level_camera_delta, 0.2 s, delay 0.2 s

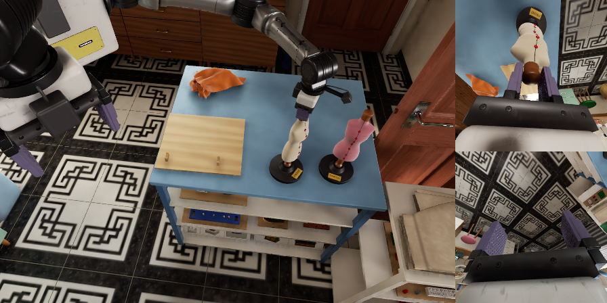R -197 300 231, 0 100 0, 73 0 68, 94. L 247 686 635, 0 100 1, -48 1 -88, 28. Base. Camera 1029, 1 82 58, 100 -1 0

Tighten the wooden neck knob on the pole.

R500500500 L500501500500536500514 B500500500
